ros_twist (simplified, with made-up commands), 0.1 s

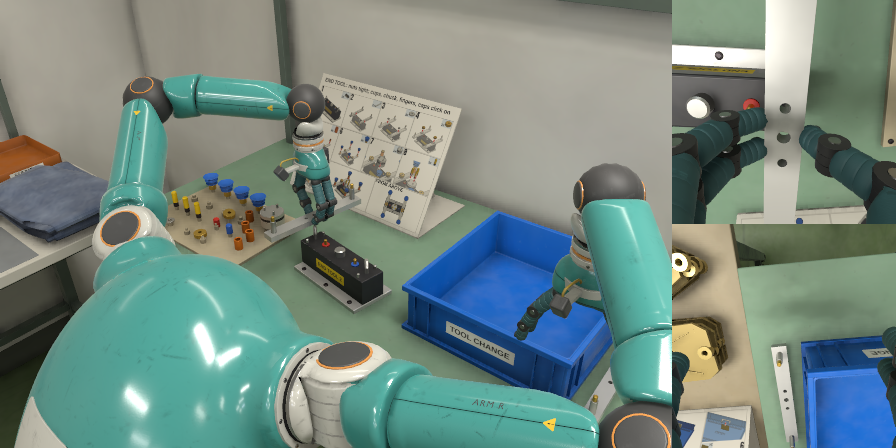R 367 -380 184, 0 0 -100, 0 100 0, 126, tips 0 -75 146, 12 74 147, -12 74 147. L 468 222 123, 0 -1 -100, 14 99 -1, 19, tips 0 18 145, 12 -18 147, -12 -18 146. Camera -286 -602 774, 60 61 -52, 69 -72 -4

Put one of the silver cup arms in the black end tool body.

right_twist: {linear: {x: 0.000, y: 0.000, z: 0.000}, angular: {x: 0.00, y: 0.00, z: 0.00}}
right_gripper: {position: 0.126}
right_thumb: {thumb_x: 0.000, thumb_y: 0.000, thumb_z: 0.000}
right_index: {index_x: 0.000, index_y: 0.000, index_z: 0.000}
right_middle: {middle_x: 0.000, middle_y: 0.000, middle_z: 0.000}
left_twist: {linear: {x: 0.000, y: 0.000, z: 0.000}, angular: {x: 0.00, y: 0.00, z: 0.00}}
left_gripper: {position: 0.005}
left_thumb: {thumb_x: 0.000, thumb_y: -0.001, thumb_z: 0.009}
left_index: {index_x: 0.000, index_y: 0.000, index_z: 0.000}
left_middle: {middle_x: 0.000, middle_y: 0.000, middle_z: 0.000}
